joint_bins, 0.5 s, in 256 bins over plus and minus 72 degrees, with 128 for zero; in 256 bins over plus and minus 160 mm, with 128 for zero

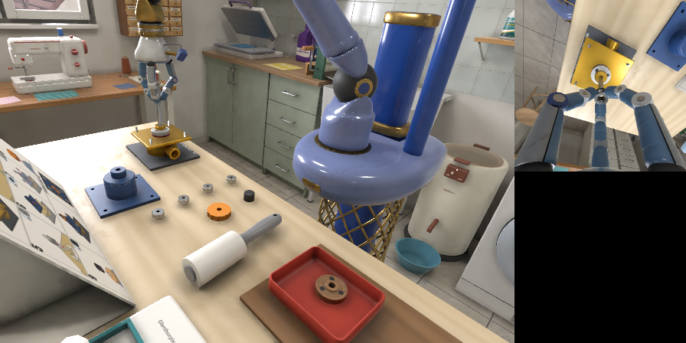R joints 31 32 -16 80 9 69 -42, 448 -349 171, 0 0 -100, 99 -12 0, 15, tips 0 -15 146, 15 8 146, -13 8 146. Torso joints 558. Base. Camera 801 448 410, -60 -64 -48, -75 65 6

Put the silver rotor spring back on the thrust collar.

128 129 128 130 128 125 128 1 128 128 128 128 128 128 128 128 128 128 128 128 128
